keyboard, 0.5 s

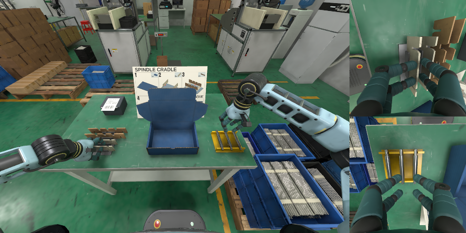R 257 434 339, 0 100 0, -100 0 -1, 22, tips 19 -19 131, 19 19 131, -19 19 131, -19 -19 131. L -364 516 258, -1 90 44, -1 -44 90, 8, tips 19 33 131, 19 9 117, -19 9 117, -19 33 131. Base. Head 0 47. Camera 551, 0 73 68, 100 0 0

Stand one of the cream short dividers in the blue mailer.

L> f2 w1 x5 thumb 0 -7 0 ring 0 -5 0
